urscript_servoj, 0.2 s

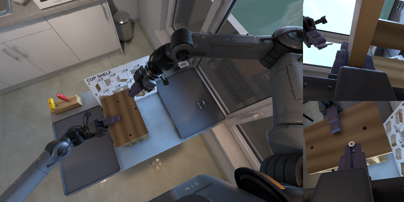R joints 82 46 -92 109 -44 18 76, 447 -31 410, -8 73 -68, 98 -8 -20, 6. L joints 37 56 -79 99 -9 47 -51, 388 79 321, 0 -100 0, 0 0 -100, 20. Torso joints 639. Base. Camera 209 -21 944, 30 -13 -94, -40 -92 0
servoj([1.4286, 0.8090, -1.6093, 1.9093, -0.7687, 0.3082, 1.3292]) # right
rq_move(240) # right
servoj([0.6417, 0.9711, -1.3760, 1.7263, -0.1607, 0.8191, -0.8851]) # left
rq_move(200) # left
set_torso([0.639])
set_base([0.000, 0.000, 0.0000])

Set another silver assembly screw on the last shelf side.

servoj([1.3876, 0.7957, -1.6111, 1.8662, -0.6713, 0.3563, 1.2082]) # right
rq_move(241) # right
servoj([0.6402, 0.9688, -1.3764, 1.7223, -0.1592, 0.8219, -0.8861]) # left
rq_move(255) # left
set_torso([0.640])
